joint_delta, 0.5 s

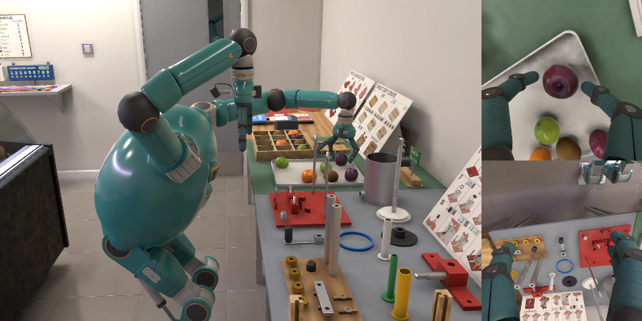R joints 70 135 1 109 144 -112 -55, 288 -350 307, 0 0 -100, 0 100 0, 126, tips 0 -75 146, 12 74 147, -12 74 147. L joints 118 58 -76 62 -84 95 1, 649 259 39, -3 2 -100, 87 -49 -4, 90, tips 0 36 144, 12 -39 147, -12 -103 128. Torso joints 336. Base. Camera 346 -1449 629, -6 94 -33, 100 5 -2

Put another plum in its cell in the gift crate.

L499500500501500499500489t500493500i500508501m500500500 B500500500
